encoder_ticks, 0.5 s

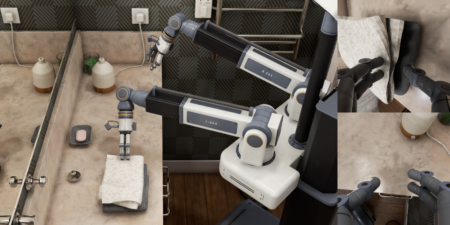R joints -17 104 198 12 -78 51, 711 80 193, 35 31 -88, 80 -58 11, 42, tips 0 -30 145, 12 29 147, -12 29 147. L joints 22 88 126 -41 -105 109, 439 491 69, -49 49 -72, 51 -50 -70, 29, tips 0 23 146, 12 -23 147, -12 -23 147. Torso joints 615. Camera -540 1280 1308, 53 -56 -63, -72 -70 1
1858,3226,198,2183,1158,2633,42,0,-30,145,12,29,147,-12,29,147,2293,3048,126,1579,859,3290,29,0,23,146,12,-23,147,-12,-23,147,615

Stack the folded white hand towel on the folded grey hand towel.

1858,3226,198,2183,1158,2634,42,0,-30,145,12,29,147,-12,30,146,2291,3040,127,1563,860,3293,17,0,17,146,12,-16,147,-12,-16,147,615
